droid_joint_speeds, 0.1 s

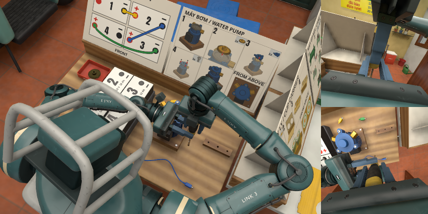R joints 102 41 -83 116 -75 99 -103, 377 -134 287, 0 0 -100, -1 -100 0, 38. L joints 53 28 -72 110 -62 18 -58, 373 -134 262, -1 -100 0, -100 1 0, 26. Torso joints 353. Base. Camera -98 -231 1163, 48 22 -85, 47 -88 3

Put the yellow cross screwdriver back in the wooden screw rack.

[0.00, 0.00, 0.00, 0.01, 0.00, 0.00, 0.01, 0.53, 0.00, 0.00, 0.00, 0.00, 0.00, 0.00, 0.00, 1.00, 0.000, 0.000, 0.000, 0.00]
